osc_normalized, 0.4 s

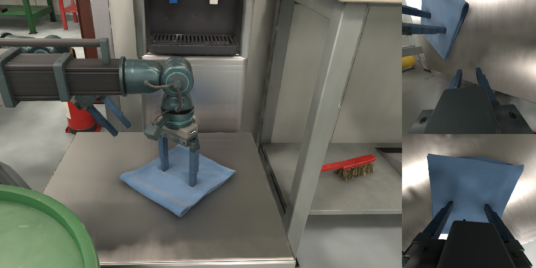R 460 -548 447, 1 0 -100, 8 -100 0, 76. L 448 -341 490, 41 -40 -82, -58 58 -57, 33. Camera 56 -971 909, 64 57 -52, 68 -74 3

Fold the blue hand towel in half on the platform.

[-0.038, 0.045, 0.000, 0.000, 0.001, 0.203, -0.91, 0.000, 0.000, 0.000, 0.000, 0.000, 0.000, 0.16]
